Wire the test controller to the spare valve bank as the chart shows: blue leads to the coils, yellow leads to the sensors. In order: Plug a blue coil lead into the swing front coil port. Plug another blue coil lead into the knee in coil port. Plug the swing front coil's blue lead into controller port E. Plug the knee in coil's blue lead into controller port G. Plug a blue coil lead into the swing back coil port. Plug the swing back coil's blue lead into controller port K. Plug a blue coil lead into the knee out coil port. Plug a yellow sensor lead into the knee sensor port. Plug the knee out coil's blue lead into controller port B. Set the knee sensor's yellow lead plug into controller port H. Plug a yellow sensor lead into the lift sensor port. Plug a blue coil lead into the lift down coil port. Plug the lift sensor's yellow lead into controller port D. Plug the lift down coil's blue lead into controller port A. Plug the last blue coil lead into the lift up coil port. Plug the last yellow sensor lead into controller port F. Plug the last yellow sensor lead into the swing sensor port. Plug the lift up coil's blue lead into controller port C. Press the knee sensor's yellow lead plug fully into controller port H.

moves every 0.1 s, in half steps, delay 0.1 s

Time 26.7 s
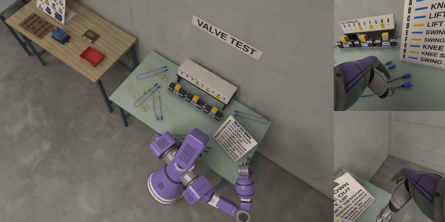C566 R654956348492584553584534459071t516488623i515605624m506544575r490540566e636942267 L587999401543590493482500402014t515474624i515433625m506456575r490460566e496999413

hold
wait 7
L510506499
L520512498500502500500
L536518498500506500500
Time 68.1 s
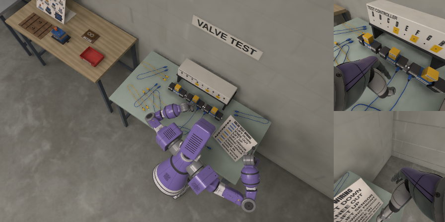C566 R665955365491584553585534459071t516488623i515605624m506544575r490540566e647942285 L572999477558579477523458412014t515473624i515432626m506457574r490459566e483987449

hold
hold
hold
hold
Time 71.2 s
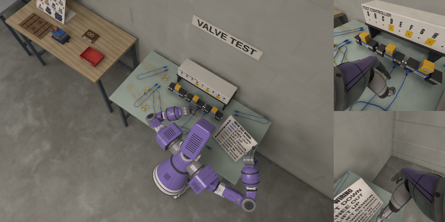C566 R665956366491584553585534459071t516488623i515605624m506544575r490540566e647942285 L576999469553582478518463409014t515473624i515432626m506457574r490459566e484989448

L545534389519526510500
L546540385519526510500
L546544381519526508500
L544546381521526508500e564548461
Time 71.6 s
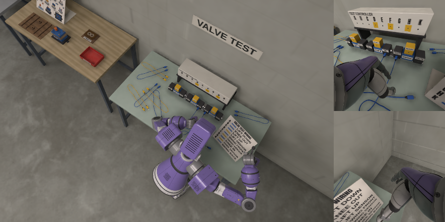C566 R665956366491585553585534459071t516488623i515605624m506544575r490540566e647943285 L585999446543588481503477403014t515473624i515432626m506457574r490460566e495997445

L542546383521526508500e562544457
L543548389521524506500e561540453
L541548395519522504500e557538450
L537548410516518502500e546530455
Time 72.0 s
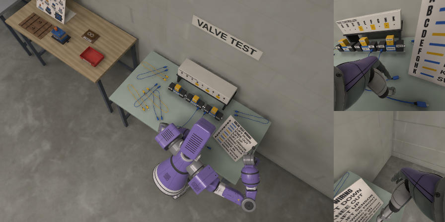C566 R665956366491585553585534459071t516488623i515605624m506544575r490540566e647942285 L594999423536593488486492401014t515473624i515432626m506457574r490460566e508999436

L529544433512514503500
L520534462506510501500
L512526481
L505514493500502500500
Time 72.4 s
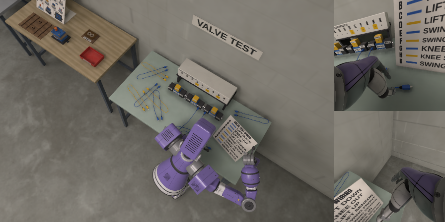C566 R665956366491584553585534459071t516488623i515605624m506544575r490540566e647943285 L599999411533594492477500403014t515473624i515432626m506457574r490460566e516999428

L502504498
hold
hold
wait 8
L506504499500506500500
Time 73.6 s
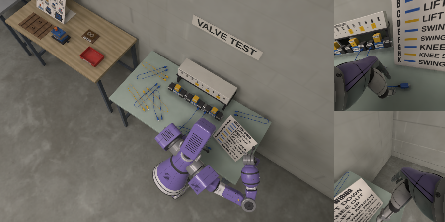C566 R665956366491584553585534459071t516488623i515605624m506544575r490540566e647943285 L600999410533594492477500403014t515473624i515432626m506457574r490460566e516999428

L514508499500512500500
L526514497500522500500
L534520496500530500500
L536528496500532500500
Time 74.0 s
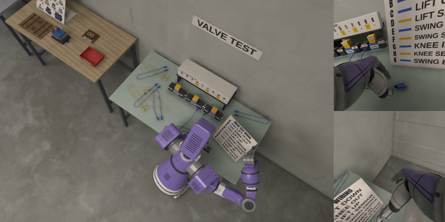C566 R665956366491584553585534459071t516488623i515605624m506544575r490540566e647943285 L604999409532594488466500406014t515473624i515432626m506457574r490460566e517999429

L530530497500528498500e505486526
L522532498498520498500
L514530499498514500500
L506524499
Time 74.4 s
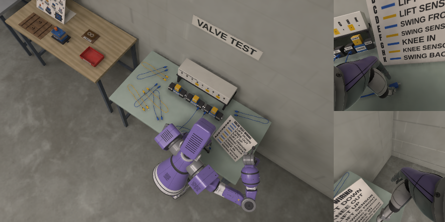C566 R665956366491584553585534459071t516488623i515605624m506544575r490540566e647942285 L609999409529594483450500413014t515473624i515432626m506457574r490460566e518999434

L502514500
hold
hold
Lt500499501i500502500
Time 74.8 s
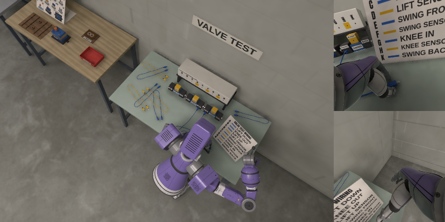C566 R665956366491584553585534459071t516488623i515605624m506544575r490540566e647943285 L610999408529594482448499414014t515473624i515432626m506457574r490460566e517999434

Lt500498500i500504499
Lt501490498i501511497m500500498r500500498
Lt500499500i500501500m500499500r500501500
Lt500499501i500499501
Lt499500501i499500501r500500501
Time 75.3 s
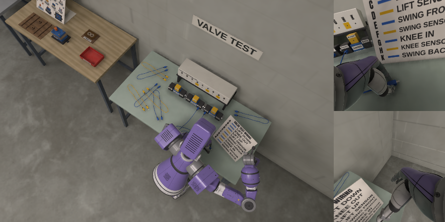C566 R665956366491584553585534459071t516488623i515605624m506544575r490540566e647943285 L610999408529594482448499414006t515469624i516438625m506457573r490460565e517999434

Lt500496500m500500501
Lt500494500i500505500
Lt500495500i500504500
Lt500499500i500501500
